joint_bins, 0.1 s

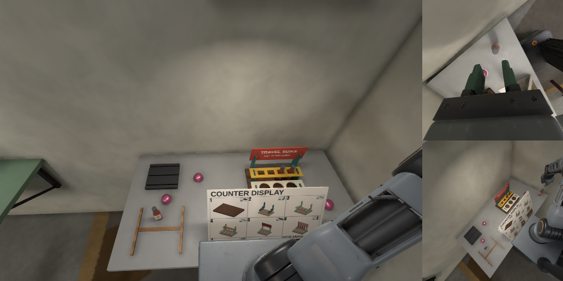R joints 64 36 102 -18 36 65, 244 -458 983, -10 -20 -97, -90 43 0, 36. Torso joints 592. Base. Camera 19 164 1620, 68 -2 -73, -3 -100 0

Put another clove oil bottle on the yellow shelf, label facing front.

129 136 126 123 122 136 98 128 128 128 128
